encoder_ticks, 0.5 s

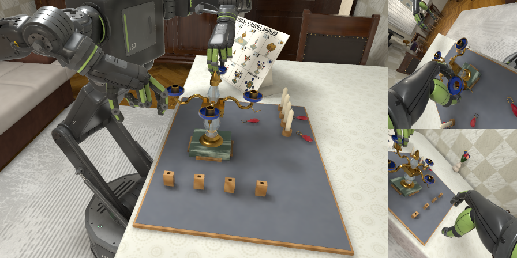R joints 73 102 -58 119 117 -57 -22, 372 -363 298, 13 11 -98, 77 61 17, 70, tips 15 4 124, 24 89 125, 6 89 125, -10 40 66, -21 39 60. L joints 88 50 -75 129 94 -64 -7, 352 69 245, 14 2 -99, -9 100 1, 49, tips 14 -15 124, 23 -79 125, 6 -79 125, -10 -42 56, -22 -41 51. Torso joints 398. Base. Camera 739 -794 616, -41 74 -54, 87 49 1
2875,3207,1392,3401,3382,1394,1795,70,15,4,124,24,89,125,6,89,125,-10,40,66,-21,39,60,3049,2620,1192,3518,3116,1323,1965,49,14,-15,124,23,-79,125,6,-79,125,-10,-42,56,-22,-41,51,398,0,0,2048

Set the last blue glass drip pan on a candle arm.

2875,3207,1393,3401,3382,1395,1795,70,15,4,124,24,89,125,6,89,125,-10,40,66,-21,39,60,3043,2614,1188,3523,3101,1329,1976,34,15,-29,122,23,-70,124,6,-72,124,-10,-42,56,-21,-41,52,398,0,0,2048
